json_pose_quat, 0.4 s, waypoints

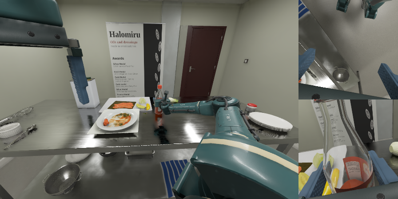R 544 -692 122, 77 -63 -8, -63 -78 2, 68. L 283 -54 373, 0 0 -100, 0 100 0, 110. Camera 91 -69 435, 61 -69 -39, -75 -67 0
{"right": {"position": [0.544, -0.692, 0.122], "rotation": [0.234, 0.695, -0.238, 0.637], "gripper": 0.068}, "left": {"position": [0.283, -0.054, 0.373], "rotation": [0.000, 0.000, 1.000, 0.000], "gripper": 0.110}}

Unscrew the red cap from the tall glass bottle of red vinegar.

{"right": {"position": [0.544, -0.692, 0.119], "rotation": [0.236, 0.695, -0.237, 0.636], "gripper": 0.080}, "left": {"position": [0.283, -0.055, 0.373]}}
